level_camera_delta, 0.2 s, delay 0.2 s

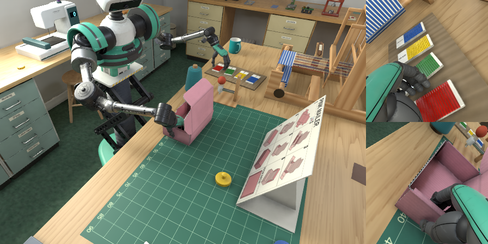R -24 706 757, 0 100 0, 43 0 90, 3, tips 16 50 122, 22 68 125, 5 67 124, -12 66 121, -28 88 110. L 252 707 1422, -3 100 -6, -84 1 55, 62, tips 15 -8 124, 21 -85 126, 4 -85 125, -13 -86 121, -27 -87 109. Base. Camera 1615, 2 64 77, 100 -3 0

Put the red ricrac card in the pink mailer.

R500500500500500500497t503535476i498476491m500491496r501494498l500500500 L499506500500500500501t500500500i500500500m500500500r500500500l500500500 B500500500
